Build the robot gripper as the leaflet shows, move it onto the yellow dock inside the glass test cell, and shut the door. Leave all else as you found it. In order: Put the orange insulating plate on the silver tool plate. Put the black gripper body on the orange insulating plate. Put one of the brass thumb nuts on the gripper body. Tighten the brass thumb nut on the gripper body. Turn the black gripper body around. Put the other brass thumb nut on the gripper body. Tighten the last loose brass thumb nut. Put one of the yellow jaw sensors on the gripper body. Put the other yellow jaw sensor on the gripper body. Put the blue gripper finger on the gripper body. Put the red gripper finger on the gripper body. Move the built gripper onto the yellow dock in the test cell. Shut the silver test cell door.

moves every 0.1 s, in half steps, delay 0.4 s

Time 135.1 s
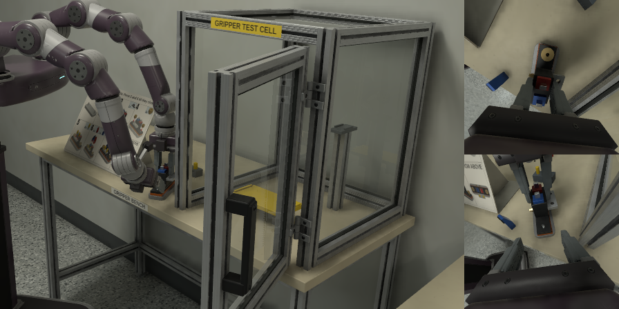C518 R445656652519561577597500476076e407557614 L453654679500600500598500479035e417538695

L508498507500428500500
L508498507502422500500
L506498507502422500500
L505498505502420500500
L505498503502420500500
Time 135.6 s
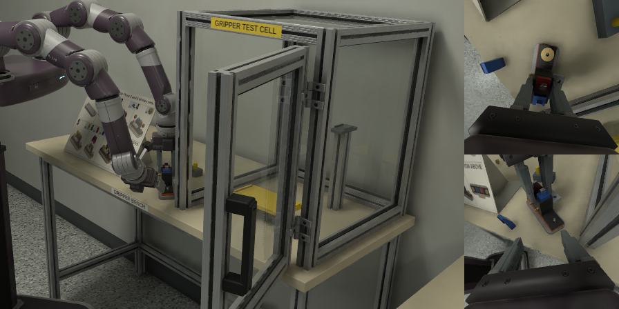C518 R445656652519561577597500476076e407557614 L454654681499600500595501531035e418539696

L502498502502422500500
L500498502502420500500
L500498500502420500500
L500498498502422500500
L497498497502422500500
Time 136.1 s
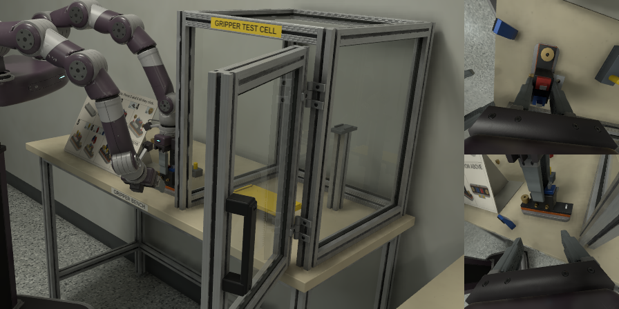C518 R445656652519561577597500476076e407557614 L456654681499600499551501586035e418540697

L495498495502420500500
L495498495502420500500
L492500493502420500500
L492500493502422498500
L490500492502424498500
